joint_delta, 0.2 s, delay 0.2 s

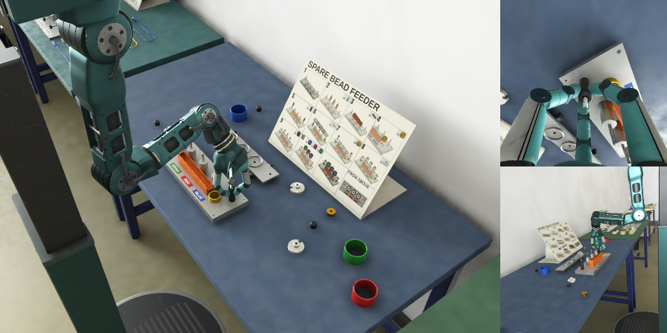R joints -10 -12 111 -37 -85 -112, 340 -20 63, 0 0 -100, -50 86 0, 13, tips 0 -13 152, 14 8 152, -13 7 152. Torso joints 812. Base. Camera -162 -868 1078, 40 61 -69, 82 -57 -1

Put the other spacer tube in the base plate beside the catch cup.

R500500503500498498502t500498500i501500500m498501500 B500500500
